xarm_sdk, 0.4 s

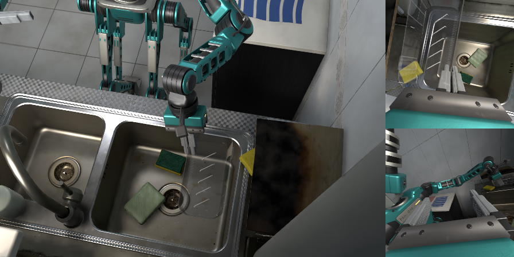R 381 -71 1179, -31 95 -7, 94 30 -16, 94. L 607 366 958, 40 18 -90, 3 -98 -18, 7. Camera 948 462 1883, -39 -10 -92, -19 98 -2
right.set_servo_cartesian([381.3, -71.5, 1178.8, -113.7, -80.0, 41.4])
right.set_gripper_position(850)
left.set_servo_cartesian([606.9, 366.2, 958.3, -168.7, -23.8, -2.6])
left.set_gripper_position(61)

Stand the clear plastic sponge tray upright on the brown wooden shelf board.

left.set_servo_cartesian([577.1, 427.4, 1015.2, -168.5, -23.3, -2.9])
left.set_gripper_position(13)
